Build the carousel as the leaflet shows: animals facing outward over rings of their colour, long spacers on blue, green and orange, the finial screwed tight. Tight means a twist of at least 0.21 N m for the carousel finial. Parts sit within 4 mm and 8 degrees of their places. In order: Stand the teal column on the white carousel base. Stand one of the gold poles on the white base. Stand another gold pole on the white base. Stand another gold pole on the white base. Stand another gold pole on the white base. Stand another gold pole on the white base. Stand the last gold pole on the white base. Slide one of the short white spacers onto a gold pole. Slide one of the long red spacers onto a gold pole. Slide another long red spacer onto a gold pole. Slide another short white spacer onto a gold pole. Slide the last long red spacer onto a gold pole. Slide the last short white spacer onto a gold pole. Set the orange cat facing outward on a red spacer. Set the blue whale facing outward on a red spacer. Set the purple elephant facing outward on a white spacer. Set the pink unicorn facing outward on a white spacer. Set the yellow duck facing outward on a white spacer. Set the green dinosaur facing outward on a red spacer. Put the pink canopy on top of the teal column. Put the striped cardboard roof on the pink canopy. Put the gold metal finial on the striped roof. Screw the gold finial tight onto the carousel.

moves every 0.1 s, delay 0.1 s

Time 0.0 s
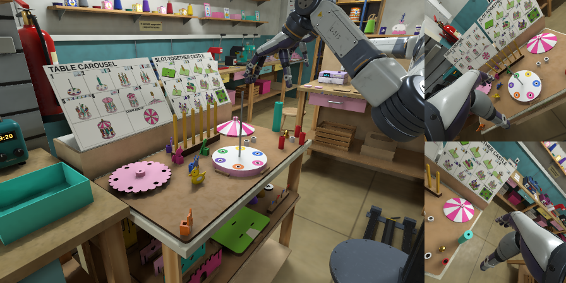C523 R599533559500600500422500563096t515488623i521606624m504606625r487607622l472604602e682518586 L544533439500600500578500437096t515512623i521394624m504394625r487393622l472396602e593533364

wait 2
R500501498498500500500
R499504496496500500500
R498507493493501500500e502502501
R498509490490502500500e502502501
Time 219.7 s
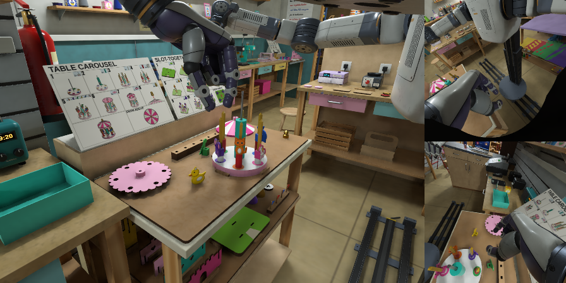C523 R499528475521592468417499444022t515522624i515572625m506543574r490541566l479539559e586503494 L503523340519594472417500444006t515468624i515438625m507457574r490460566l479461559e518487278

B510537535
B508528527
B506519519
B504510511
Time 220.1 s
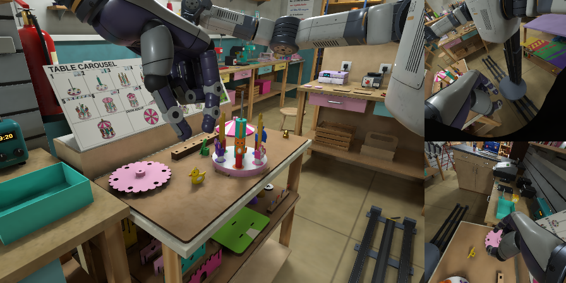C523 R477528446524592471424499435022t515522624i515572625m506543574r490541566l479539559e563503475 L496523312522594475424501435006t515468624i515438625m507457574r490460566l479461559e518487254

hold
hold
hold
hold
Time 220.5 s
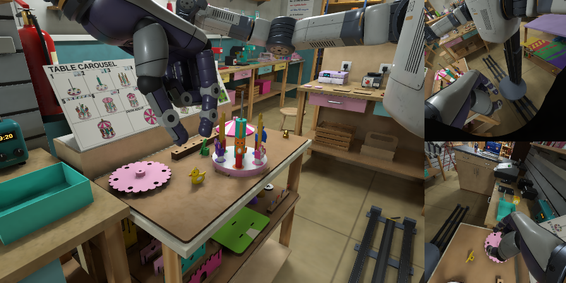C523 R475529444524592471425499434022t515522624i515572625m506543574r490541566l479539559e559503472 L496523311522594475425500434006t515468624i515438625m507457574r490460566l479461559e518487250

hold
hold
hold
hold
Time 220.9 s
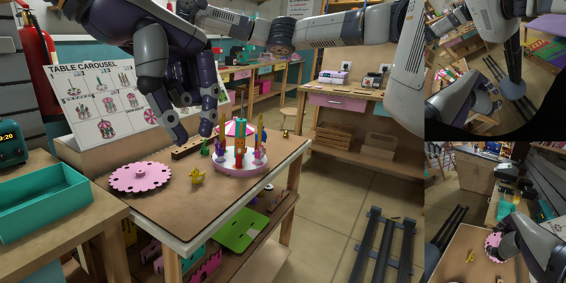C523 R475528444524592471425499434022t515522624i515572625m506543574r490541566l479539559e559503472 L496523310523594475425500434006t515468624i515438625m507457574r490460566l479461559e518487250

hold
R503506500501506501500t500505500i500495500
R506514499501513501500
R511525498502521501500
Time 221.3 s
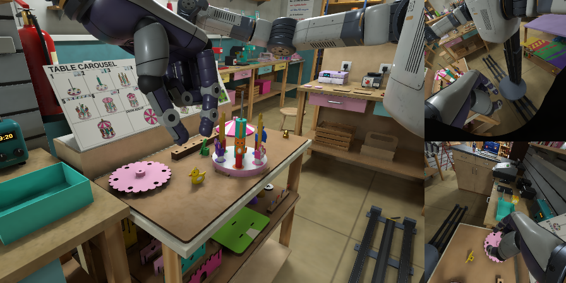C523 R475529444523593471423499436020t515522624i515571625m506543574r490541566l479539559e560504473 L496523310522594475425500434006t515468624i515438625m507457574r490460566l479461559e518487250

R514532498502527502500t500499500i500499500
R517538497503531502500t500504499i500495499m500500499r500500499
R518541496503533502500t500502500i500497500m500500501r500499500
R518541494503534502500t500503499i500496499m501500500
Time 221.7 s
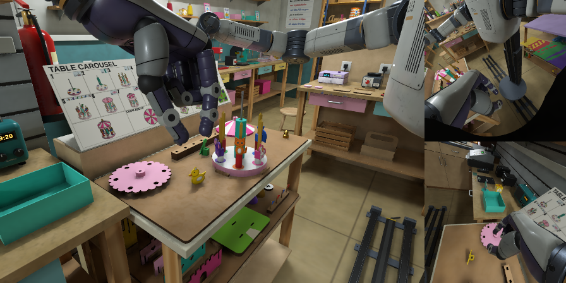C523 R481543443509594468405499469013t515527624i516566625m506543574r490541566l479539559e575512483 L496523310522594475425500434006t515468624i515438625m507457574r490460566l479461559e518487250

R518542493503534502500t500506499i500494499m500500498r500500498l500501498
R518543493503534501500t499500500i500499500m500501500r500500501l500500501
R517543494504534500500t500503500i500497500m500500499r500500499l500500499
R516543495504535500500t499497501i499504501m500500502r500500501l500500501
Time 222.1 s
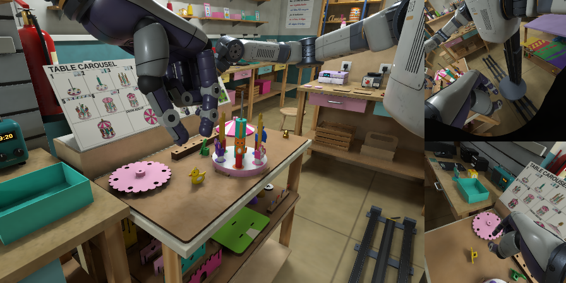C523 R487559440494596472401497514008t515531623i516562625m506544573r490540565l479539559e588517488 L496523310522594475425500434006t515468624i515438625m507457574r490460566l479461559e518487250

R515542494504534500500t500498501
R514543494504535499500r500500501e493530484
R514543494504535499500e487531479
R512542495504534498500
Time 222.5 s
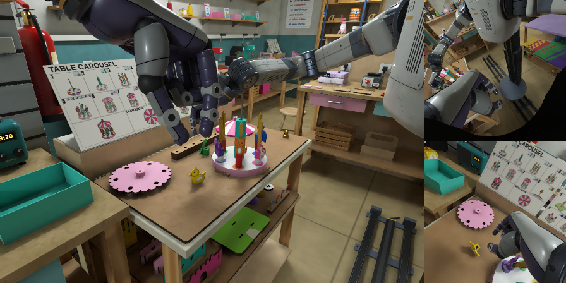C523 R493575438483597482417496555011t515528624i515565625m506544575r490540566l478539559e589527485 L496523310522594475425500434006t515468624i515438625m507457574r490460566l479461559e518487250

R511543495504534497500
R508538496503531497500
R506534495503526497500
R502528497502519498500
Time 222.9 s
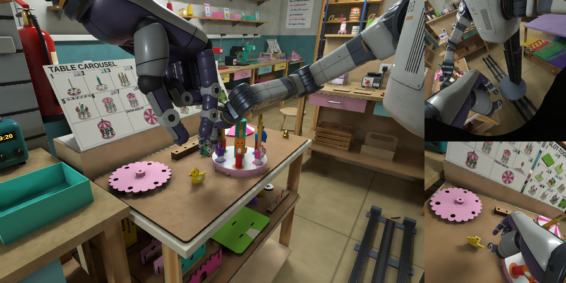C523 R496589437480598492443495582011t515528624i515565625m506544575r490540566l478539559e584539475 L496523310522594475425500434006t515468624i515438625m507457574r490460566l479461559e518487250

R500523497502513498500e489512482
R499513499
hold
R500501501
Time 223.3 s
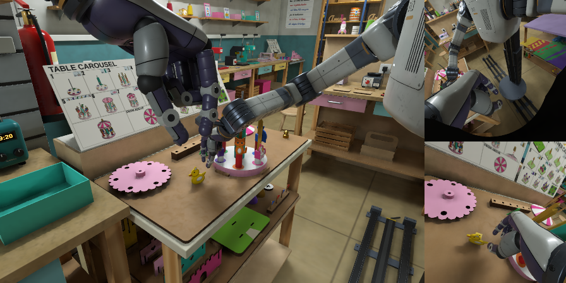C523 R497598436482598498460494591011t515528624i515565625m506544575r490540566l478539559e580545468 L496523310522594475425500434006t515468624i515438625m507457574r490460566l479461559e518487250

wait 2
R498514499
R495527497500501500500
R495534495
R495528496
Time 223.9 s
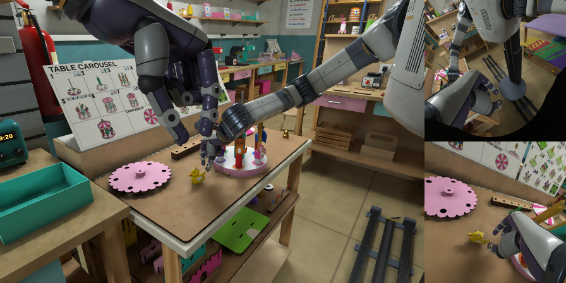C523 R496603436482598498460495592011t515528624i515565625m506544575r490540566l478539559e579547466 L496523310522594475425500434006t515468624i515438625m507457574r490460566l479461559e518487250

R498517498
hold
hold
hold
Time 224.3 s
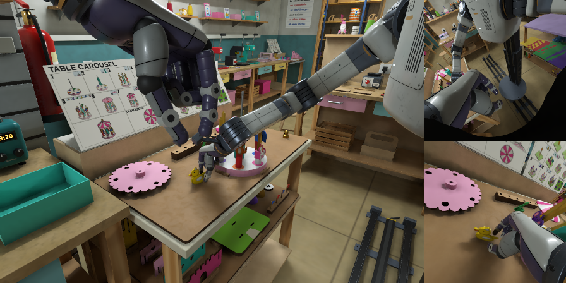C523 R495610435482598498461494592011t515528624i515565625m506544575r490540566l478539559e579550462 L496523310522594475425500434006t515468624i515438625m507457574r490460566l479461559e518487250

hold
Rt500506500i500495500
hold
Rt500506500i501495500
Rt500505500i501494500
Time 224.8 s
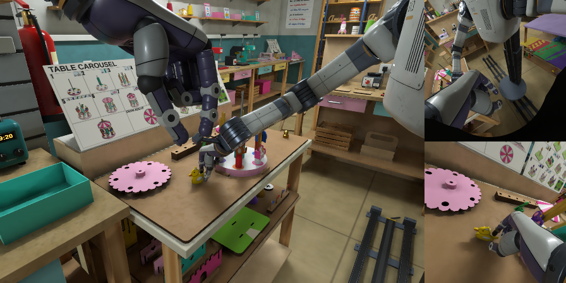C523 R495610435482598498460494592005t515533625i515561626m506544575r490540566l478539559e579550462 L496523310522594475425500434006t515468624i515438625m507457574r490460566l479461559e518487250

Rt500505500i501495500
Rt500505500i500495500
Rt500505500i500494500
Rt500505500
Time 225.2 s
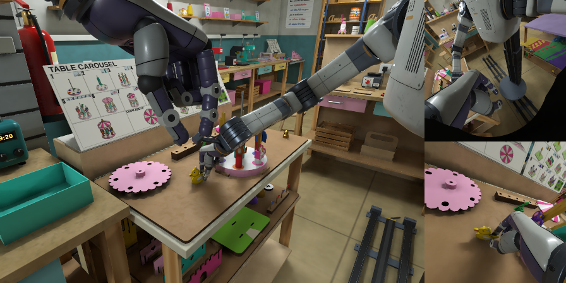C523 R495610435482598498460494592000t515538625i516556626m506544575r490540566l478539559e579550462 L496523310522594475425500434006t515468624i515438625m507457574r490460566l479461559e518487250

Rt500503499i501496499
Rt501508496i502491496m500500498r500500498l501500499
Rt502514494i503487494m500500497r500500497l501500497
Rt502517493m500500497
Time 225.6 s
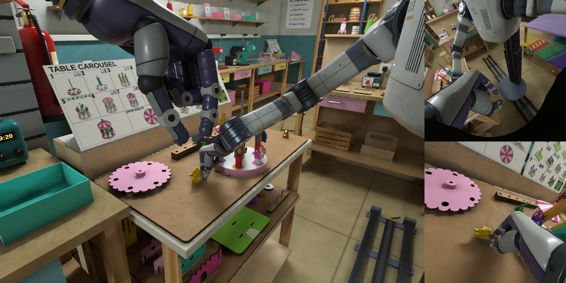C523 R495610435482598498460494592000t515537625i517552626m506544574r490540565l479539559e579550462 L496523310522594475425500434006t515468624i515438625m507457574r490460566l479461559e518487250

R500499500500499500500t502520494i502487495m500500497r500500497
R499489500500496500500t502517494i501485494m500500497r500500497l500500498e500492509
R499477502500491500500t502515495m500500497l500500498e502486517
R497465508500482501500i502483493m500500497r500500497l500500498e508477528
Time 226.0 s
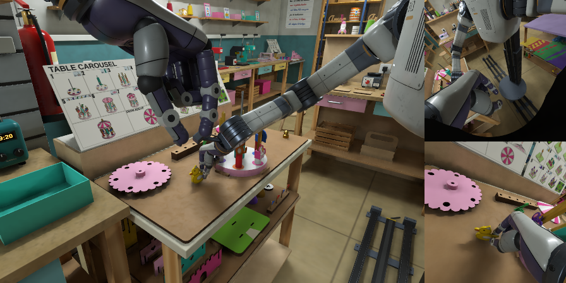C523 R495608435482598497457494590000t514541624i516554626m506544570r490540562l479540556e579549463 L496523310522594475425500434006t515468624i515438625m507457574r490460566l479461559e518487250

R496461514499474501500m500500497r500501497l500501498e516471536
R493458522499468501500e521463541
R492459528499465500500m500500497r500501497l500501498e525459541
R493461533499464500500e527457538
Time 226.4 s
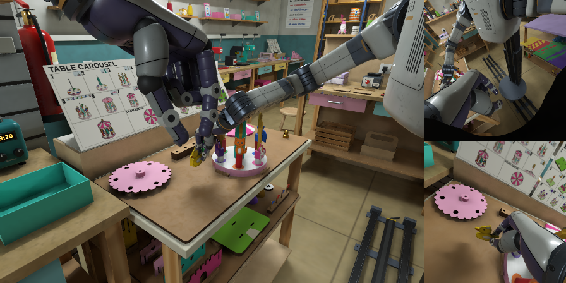C523 R493595439483598492433494574000t514541624i516554626m506544567r490541559l478540553e584538476 L496523310522594475425500434006t515468624i515438625m507457574r490460566l479461559e518487250

R494463537499463500500e528456534
R497465539499464501500t503515495m500501498r500501499l500501499e526457528
R499468539498465501500
R502471538498468501500
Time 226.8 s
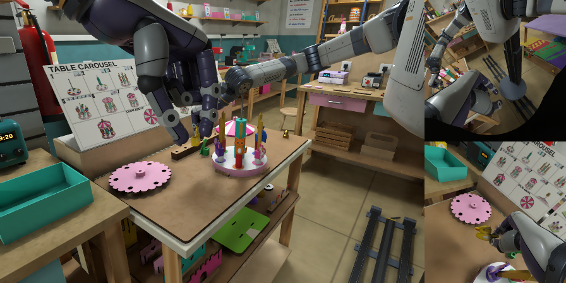C523 R491581452489598484407495535000t514541624i516554626m506544564r490541557l478541552e593522488 L496523310522594475425500434006t515468624i515438625m507457574r490460566l479461559e518487250

R504473536499470501500r499501499l500500499
R507476534499472500500
R510477534499471500500
R513477534499470500500
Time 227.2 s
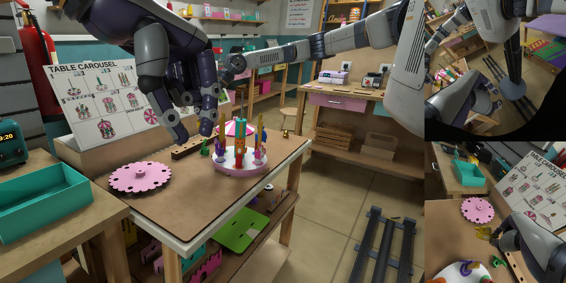C523 R494570467497598480400496492000t515541625i516554626m506545563r490542556l478542551e599511493 L496523310522594475425500434006t515468624i515438625m507457574r490460566l479461559e518487250

R519477534499467500500
R524477533499465500500
R530479532498463500500
R534481529498463500500
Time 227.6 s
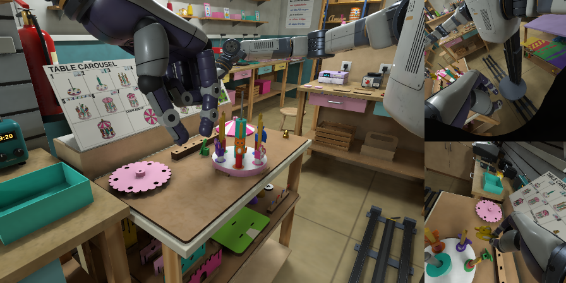C523 R500562479505598479410495456000t515541625i516554626m506545563r490542556l478542551e599510493 L496523310522594475425500434006t515468624i515438625m507457574r490460566l479461559e518487250

R538485526499463499500
R540489522500465499500
R539495517500467498500e491493499
R535501512500471498500
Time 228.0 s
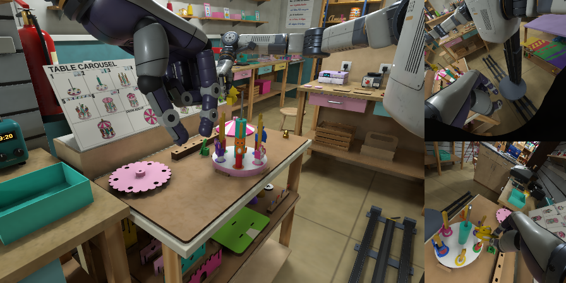C523 R517555490514597483445493417000t515541625i516554626m506545563r490542556l478542551e596509493 L496523310522594475425500434006t515468624i515438625m507457574r490460566l479461559e518487250

R525508507501477498500t504516494r500501500
R516514504501483498500
R507513501
R503507500500496499500
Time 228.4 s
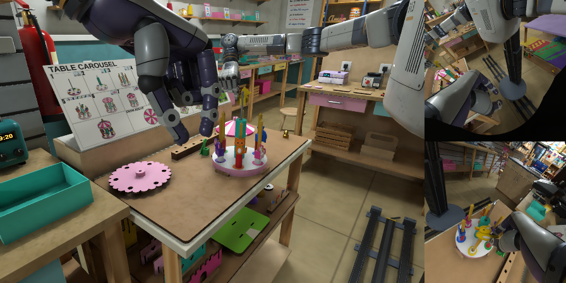C523 R526558493520597488470494405000t515541625i516554626m506545563r490543556l478542551e594508492 L496523310522594475425500434006t515468624i515438625m507457574r490460566l479461559e518487250

hold
hold
hold
hold
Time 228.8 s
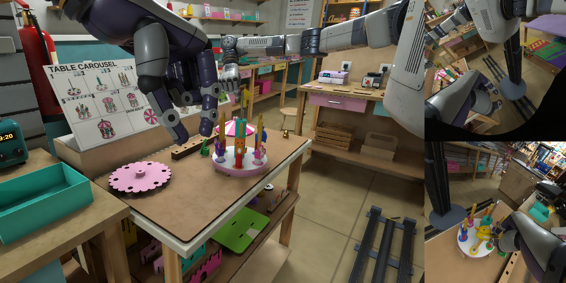C523 R526559493521597488472494404000t515541625i516554626m506545563r490543556l478542551e593509492 L496523310522594475425500434006t515468624i515438625m507457574r490460566l479461559e518487250

hold
R499501502499502503500
R499503503497503506500
R499505504496504509500
R500506503497503507500
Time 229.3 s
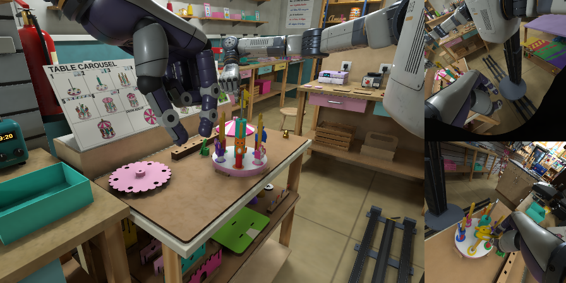C523 R526560493516598486470491405000t515541625i516554626m506545563r490543556l478542551e594509492 L496523310522594475425500434006t515468624i515438625m507457574r490460566l479461559e518487250

R500506501
R500506500
R500507499
R500507500
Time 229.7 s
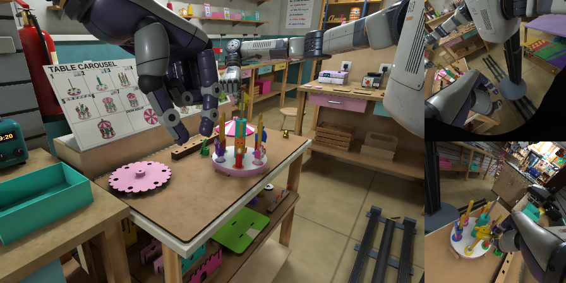C523 R525562494511598483468488406000t515541625i516554626m506545563r490543556l478542551e597511493 L496523310522594475425500434006t515468624i515438625m507457574r490460566l479461559e518487250

R500507500
R500506500
R500506500
R500506500
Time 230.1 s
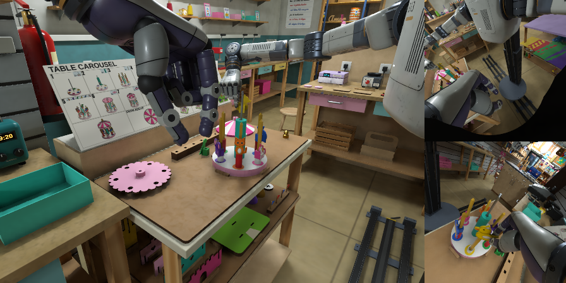C523 R525565494511598483468488406000t515541625i516554626m506545563r490543556l478542551e596512492 L496523310522594475425500434006t515468624i515438625m507457574r490460566l479461559e518487250

R500507500
R500507500
R500507500
R500506500
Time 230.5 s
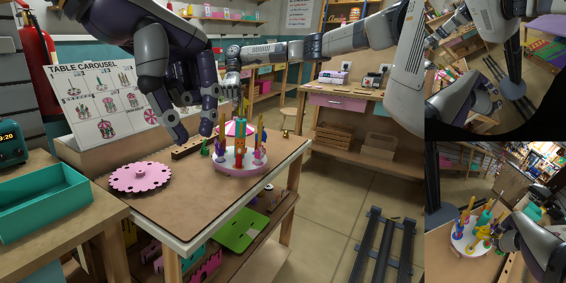C523 R525567494511598483468488406000t515541625i516554626m506545563r490543556l478542551e596513492 L496523310522594475425500434006t515468624i515438625m507457574r490460566l479461559e518487250

R501506500
R500504500
hold
Rt505515495
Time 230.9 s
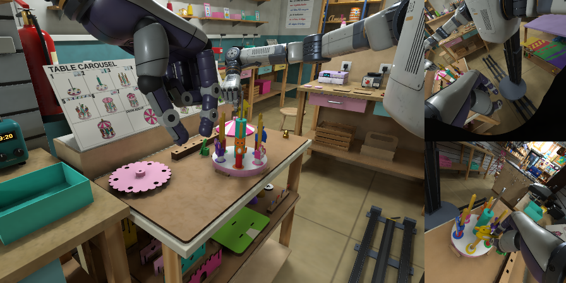C523 R525570494511598483468488406000t515541625i516554626m506545563r490543556l478542551e596514492 L496523310522594475425500434006t515468624i515438625m507457574r490460566l479461559e518487250

R500500500
hold
hold
R501513500
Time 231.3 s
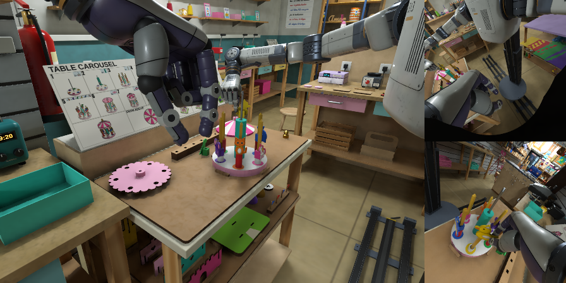C523 R525570494511598483468488406000t516540625i516554626m506545563r490543556l478542551e596514492 L496523310522594475425500434006t515468624i515438625m507457574r490460566l479461559e518487250

R501527499501500500500
R501541499e493512494
R500546500
R500548500
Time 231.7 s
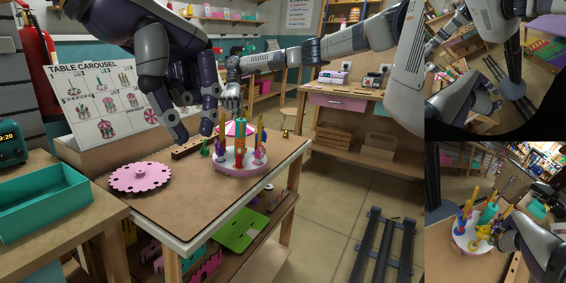C523 R526578493511598484469488406000t516540625i516554626m506545563r490543556l478542551e595517491 L496523310522594475425500434006t515468624i515438625m507457574r490460566l479461559e518487250

R500545499
R500536500
R500527500
R500515500
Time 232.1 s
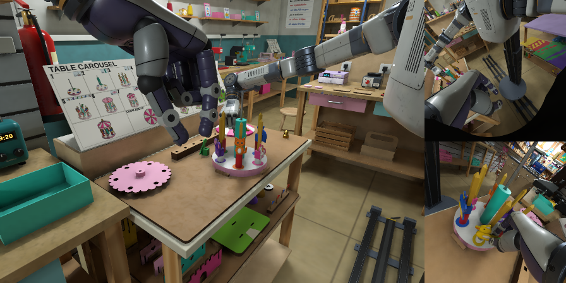C523 R526595493511598484469488406000t516540625i516554626m506545563r490543556l478542551e589524486 L496523310522594475425500434006t515468624i515438625m507457574r490460566l479461559e518487250

hold
R501501500501500500500
hold
hold
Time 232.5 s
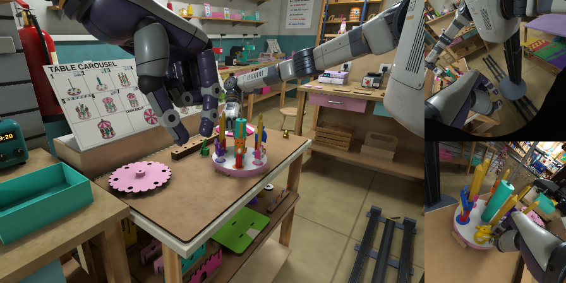C523 R526598493510598484469488406000t516540625i516554626m506545563r490543556l478542551e587526484 L496523310522594475425500434006t515468624i515438625m507457574r490460566l479461559e518487250

hold
Rt501508497i501492497
R500502500500500499500t499500500i500499500
Rt500498500i500502500
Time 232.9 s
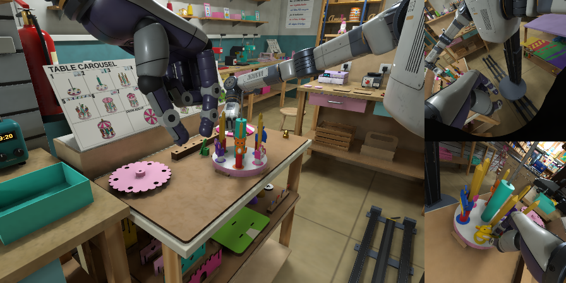C523 R526598493510598485468489406000t515540625i516554626m506545563r490543556l478542551e587525485 L496523310522594475425500434006t515468624i515438625m507457574r490460566l479461559e518487250

R500499500500500500500t501496500i500504500
R499489502t501490500i499512500m500500502r500499502l500499501
R498480504500502500500t500487499i498513499m500499505r501497503l501498505
R495479504499510497500t500491499i499508499m500499504r500499505l501499504
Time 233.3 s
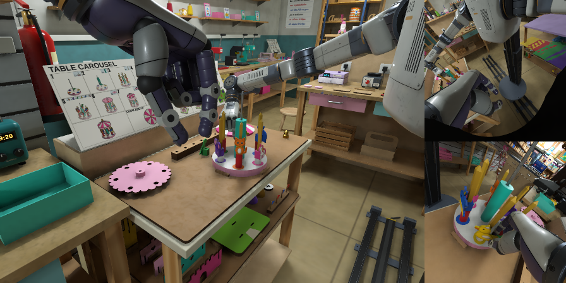C523 R525596494511598485468489406005t516534625i516561626m506545564r490542557l478541551e588525485 L496523310523594475425500434006t515468624i515438625m507457574r490460566l479461559e518487250

R492485505499520493500t499497499i499502499m500499507r500499503l501498504
R488492506497527491500i500499500m500501504r500500502l501499504
R485496508496530490500m500501504r500501504l500499504e502496502
R484498508495531490500m500500502r500501504l500501503
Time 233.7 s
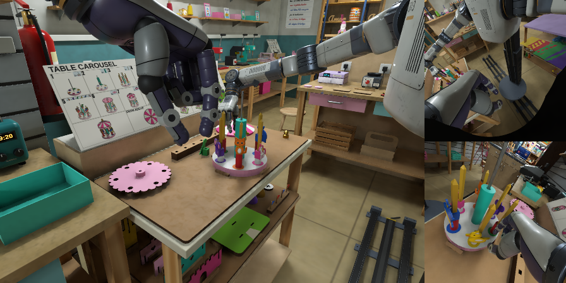C523 R523591495514597481448491415013t515528624i515567625m507543571r490541561l479539556e590523487 L496523310522594475425500434006t515468624i515438625m507457574r490460566l479461559e518487250

R484498508494531491500m500499503l500500502
R484499508493531492500m500500502r500500502
R484501508492531492500m500500502r500499501
R484501508492531493500
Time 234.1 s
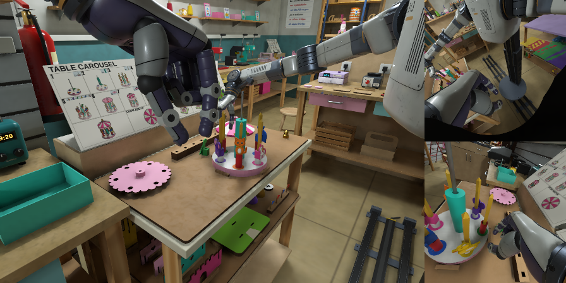C523 R516590498515592465415494448012t515528624i515566625m507544574r490542565l478539559e591523487 L496523310522594475425500434006t515468624i515438625m507457574r490460566l479461559e518487250

R484502508491531494500r500499501
R485502508491531495500
R485503507490531496500e514502504
R486502507490531498500e518502505
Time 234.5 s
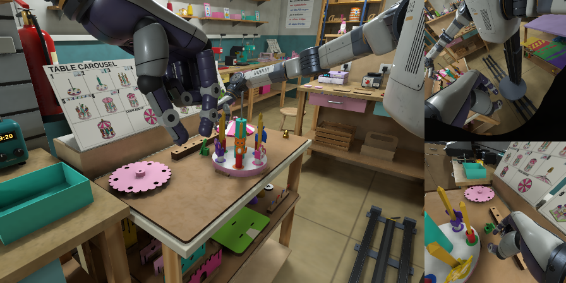C523 R509591500505586449401498487012t515528624i515566625m507544574r490541566l478539559e594524487 L496523310522594475425500434006t515468624i515438625m507457574r490460566l479461559e518487250

R486503506489531499500e518500505
R487503505489530500500e519503504
R488505504489529500500e518503503
R490505502491526501500
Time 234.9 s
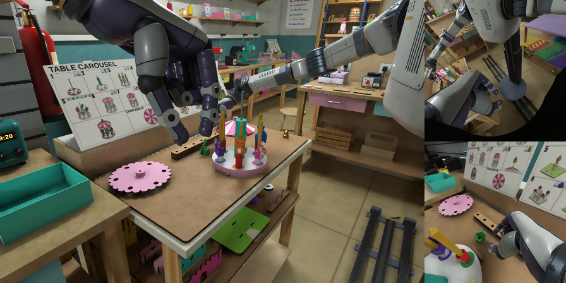C523 R503592502483578440404501528012t515528624i515566625m507544574r490540566l478539559e600525489 L496523310522594475425500434006t515468624i515438625m507457574r490460566l479461559e518487250

R491505500493522502500
R493507497495516502500
R495508495497511502500
R497506495498506501500
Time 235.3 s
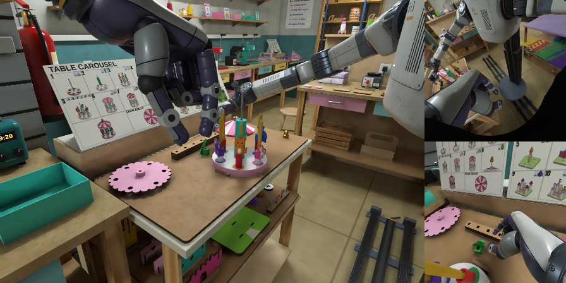C523 R500594502466572440415503552012t515528624i515566625m507544574r490540566l478539559e606526490 L496523310522594475425500434006t515468624i515438625m507457574r490460566l479461559e518487250

hold
hold
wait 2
R496510490500501500500
R492520482500502500500
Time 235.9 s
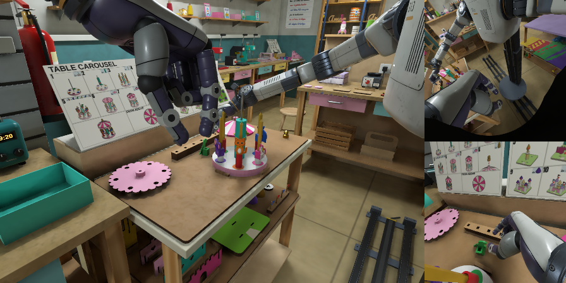C523 R499595501463571440417503555012t515528624i515566625m507544574r490540566l478539559e606527489 L496523310522594475425500434006t515468624i515438625m507457574r490460566l479461559e518487250

R490525477500502500500
R492520482500502500500
R495512489
hold
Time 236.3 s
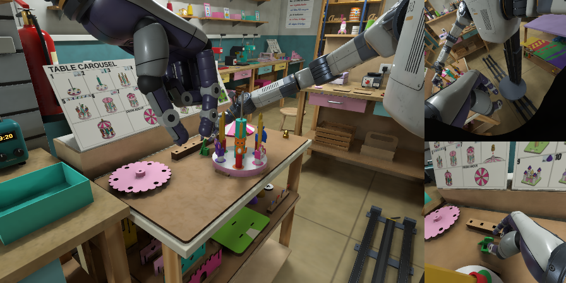C523 R496601495462571441418503557012t515528624i515566625m507544574r490540566l478539559e604531487 L496523310522594475425500434006t515468624i515438625m507457574r490460566l479461559e518487250

R500501500
hold
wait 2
Rt500503500i500495500
hold
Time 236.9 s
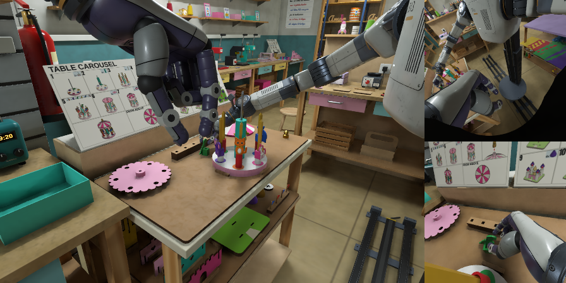C523 R495604493461571441418503557012t515528624i515566625m507544574r490540566l478539559e604532486 L496523310522594475425500434006t515468624i515438625m507457574r490460566l479461559e518487250

Rt500503501i500495500
Rt500503501i501495500
Rt500503500i501495500
Rt500505500i501495500
